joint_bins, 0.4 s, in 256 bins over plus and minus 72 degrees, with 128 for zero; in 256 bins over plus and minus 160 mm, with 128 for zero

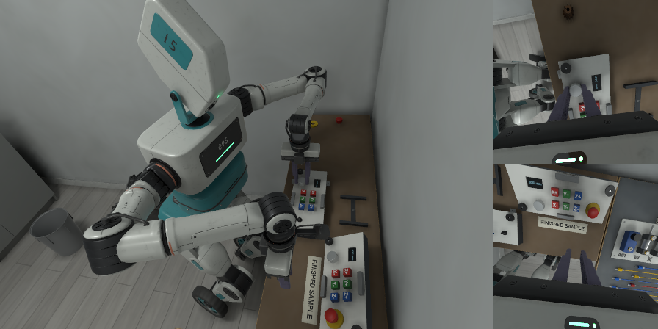R joints 128 42 -121 97 -63 84 28, 468 -230 169, 0 0 -100, 32 -95 0, 23. L joints 90 54 -89 135 -90 91 9, 317 187 53, 0 0 -100, 95 31 0, 29. Torso joints 247. Base. Camera 664 -516 868, -48 57 -67, 84 53 -16

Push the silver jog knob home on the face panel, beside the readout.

128 128 128 127 128 128 128 46 126 128 126 127 125 126 128 36 128 128 128 128
